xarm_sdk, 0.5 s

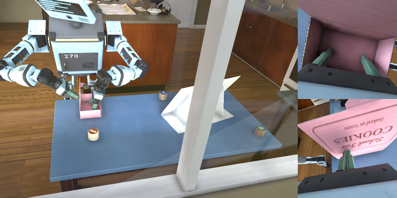R 497 -26 71, 0 75 -67, 100 0 0, 0. L 540 59 17, 0 -37 -93, -100 -1 0, 90. Base. Camera 1820 25 882, -81 24 -53, 24 97 8
right.set_servo_cartesian([496.9, -25.7, 71.3, -179.9, -48.3, 90.2])
right.set_gripper_position(0)
left.set_servo_cartesian([540.3, 58.6, 16.5, -179.9, -21.6, -89.5])
left.set_gripper_position(696)
base.move(0.0, 0.0, 0.0)

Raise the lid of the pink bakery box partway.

right.set_servo_cartesian([495.8, -35.3, 75.5, -179.9, -48.3, 90.1])
right.set_gripper_position(38)
left.set_servo_cartesian([540.3, 57.7, 11.8, -180.0, -21.6, -89.5])
base.move(0.0, -0.1, 0.0)
